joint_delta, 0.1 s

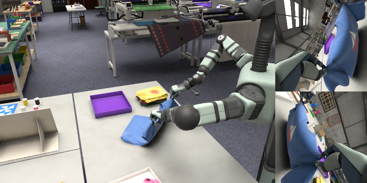R joints 122 47 23 126 -11 37 -87, 507 -170 184, 42 0 -91, 74 57 35, 0, tips 13 32 103, 14 44 104, 6 38 53, -8 36 47. L joints 102 55 52 127 5 46 -88, 507 143 182, 42 0 -91, -79 50 -37, 0, tips 14 -32 103, 14 -45 104, 6 -37 53, -8 -36 47. Torso joints 798. Base. Camera 102 1136 893, 40 -81 -44, -90 -43 -3

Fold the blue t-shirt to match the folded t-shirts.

R468506491514462521461500t502511496i501490496m500500500 L473508480512444510449500t500489496i502511495m500500500r500500500 B500500500
